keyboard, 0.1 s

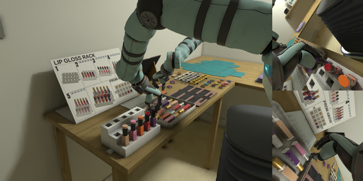R 121 373 972, 22 94 26, -77 0 64, 22, tips 13 22 105, 18 56 106, 4 57 105. L 66 360 699, 0 100 0, -89 0 -46, 10, tips 13 -26 104, 18 -49 105, 3 -49 105. Base. Camera 466, 0 37 93, 100 0 0

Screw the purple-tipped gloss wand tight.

L> a1 e10 x10
